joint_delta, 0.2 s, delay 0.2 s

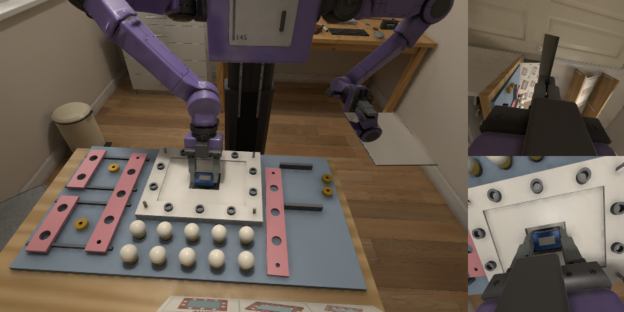R joints 114 35 41 115 -94 -56 105, 487 -167 875, 31 -2 -95, -7 -100 0, 53. L joints 21 96 76 139 126 -107 -98, 309 342 958, 100 3 9, -9 0 100, 8. Torso joints 789. Base. Camera 942 -109 1398, -71 3 -70, 2 100 3

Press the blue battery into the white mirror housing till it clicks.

R481493495493471512513492 L501496499497500491504492 B500500500
